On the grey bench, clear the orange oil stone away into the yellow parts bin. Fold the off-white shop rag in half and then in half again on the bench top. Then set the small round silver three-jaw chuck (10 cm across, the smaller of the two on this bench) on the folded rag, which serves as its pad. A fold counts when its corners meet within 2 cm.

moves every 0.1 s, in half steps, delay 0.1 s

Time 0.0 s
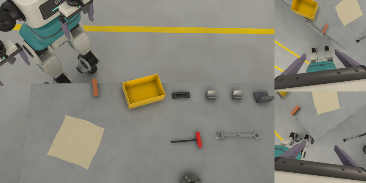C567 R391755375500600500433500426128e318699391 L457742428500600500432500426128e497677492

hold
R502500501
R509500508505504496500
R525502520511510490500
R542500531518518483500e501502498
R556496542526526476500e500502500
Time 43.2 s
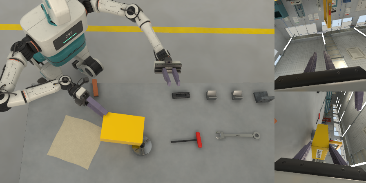C567 R489802345580508440507400495075e368788355 L563747365505446416600500506029e521780486

R494498506
hold
hold
hold
R501496498
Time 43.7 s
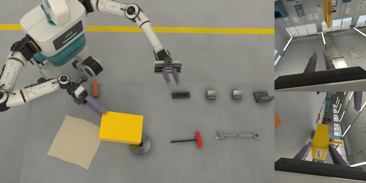C567 R488802346580508440507400495075e367787355 L563747365505446416600500506029e521780486

R504492498
R504474498
R504456498
R506440499
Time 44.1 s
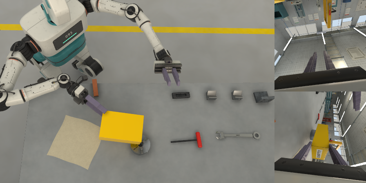C567 R488799346580509440507400495075e367786355 L563747365505446416600500506029e521780486

R510428504
R515416510498498496500e508462510
R519408512498496496500e510456514
R520406513498496496500e512456515
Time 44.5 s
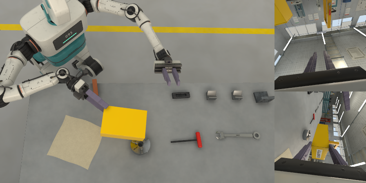C567 R491782347580508441506400495075e367779357 L563747366505446416600500506029e521780486

R522404514498496496500
R522406514498496496500
R520406513
R520406513498498496500
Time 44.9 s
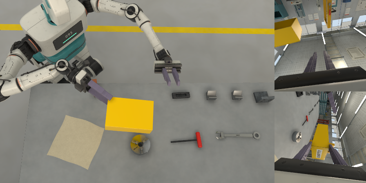C567 R496762350582507443506400496075e371770360 L563747366505446416600500506029e521780486

R521406515498496496500e520458524
R522408521498496496500
R527412529497496498500
R531430541498494496500
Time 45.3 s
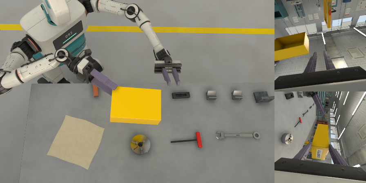C567 R502739355584506446505400497075e378759367 L563747366505446416600500506029e521780486

R533448553498494496500
R535462562498494496500
R536474567498494496500e535474527
R538484568498492496500e535476527
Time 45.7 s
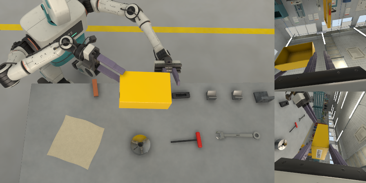C567 R508731366586504449504400498075e385754371 L563747366505446416600500506029e521780486

R536490567498492496500e535482524
R528510553
R518530535
R511540516
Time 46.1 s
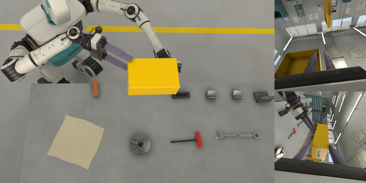C567 R515731379588503453502400499075e392750376 L563747366505446416600500506029e521780486

R505538508
R501536503500498500500
R500534500
R500532500
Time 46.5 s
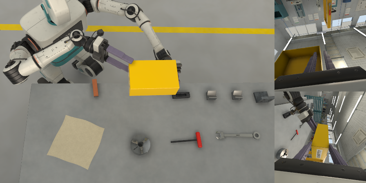C567 R516741381588503453502400499075e393753374 L563747366505446416600500506029e521780486

R500528500
R500518500
R500512500
hold
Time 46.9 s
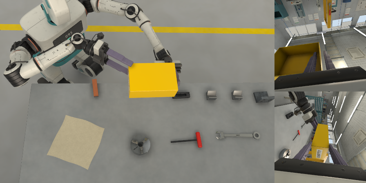C567 R516745381588503453502400499075e394755373 L563747366505446416600500506029e521780486

hold
hold
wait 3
R500496500
hold
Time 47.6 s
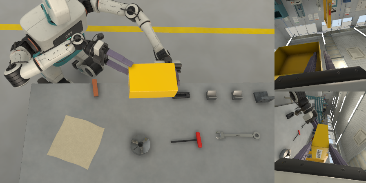C567 R516746381588503453503400499075e394755373 L563747366505446416600500506029e521780486

hold
hold
L500500500500500500470
hold
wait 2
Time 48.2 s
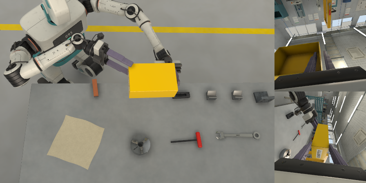C567 R516745381588503453502400499075e394755373 L563747366505446416600500506017e521780486

hold
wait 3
R500500500500500500520
hold
hold
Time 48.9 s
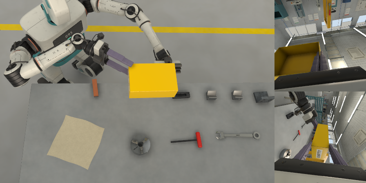C567 R516745381588503453503400498075e394755373 L563747365505446416600500506002e521780486

R497500501
hold
R500500500
R494500501e493494503
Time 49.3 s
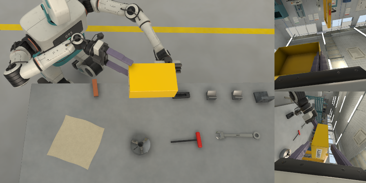C567 R516745381588503453502400499095e394755373 L563747366505446416600500506002e521780486

R482500506
R466498509
R449498513
R444502510507502500497
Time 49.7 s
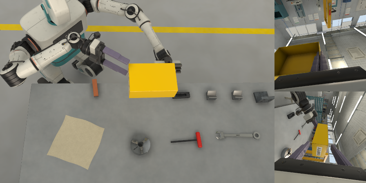C567 R509745383588503453502400499095e388754372 L563747366504446416600500505002e521780486

R452506501519506500497
R464508494528508501500 L500498500500500504500
R467508489533508500500 L497498501500500512500
R469510485536508499495e482498498 L493498503499498521500
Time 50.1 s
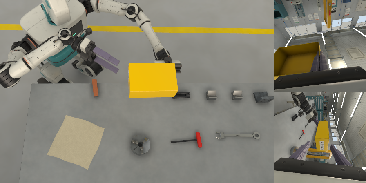C567 R501746382587510451502402483092e384754371 L563747366506446416600502506002e521780487

R471512486536510499500 L488500504498498529500
R471512486538510500497 L485500505498498534500
R472514485538510500500 L485500505498498537500
R470514484536512499497 L483500504497498538500
